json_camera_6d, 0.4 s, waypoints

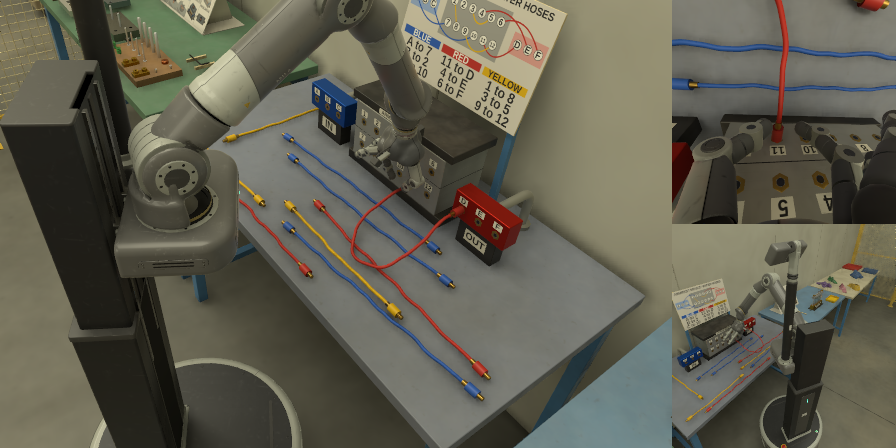R 162 -117 1502, 2 57 82, -64 -63 45, 30, tips 0 -28 176, 30 124 157, 0 25 178, -30 123 158. Base. Camera 1026, 5 -74 -67
{"arm": {"position": [0.162, -0.117, 1.502], "rotation": [-0.772, 0.529, -0.352, -0.635, -0.628, 0.449], "gripper": 0.030, "thumb": [0.000, -0.028, 0.176], "index": [0.030, 0.124, 0.157], "middle": [0.000, 0.025, 0.178], "ring": [-0.030, 0.123, 0.158]}, "base": [0.000, 0.000, 0.000]}

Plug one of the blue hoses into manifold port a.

{"arm": {"position": [0.111, -0.187, 1.497], "rotation": [-0.578, 0.644, -0.501, -0.815, -0.485, 0.317], "gripper": 0.028, "thumb": [0.000, -0.028, 0.176], "index": [0.030, 0.124, 0.157], "middle": [0.000, 0.024, 0.178], "ring": [-0.030, 0.124, 0.158]}, "base": [0.000, 0.000, 0.000]}
